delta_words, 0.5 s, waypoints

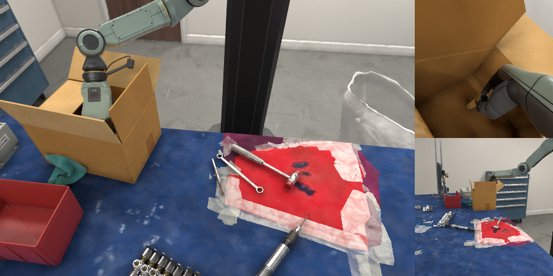R -289 598 582, 0 100 0, 9 0 -100, 8, tips 20 38 148, 21 77 150, 8 54 76, -14 51 68. Camera 681, 0 73 69, 100 0 0

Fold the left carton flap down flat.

R right 0 open 15t500488500i498509500m500498507r500497509
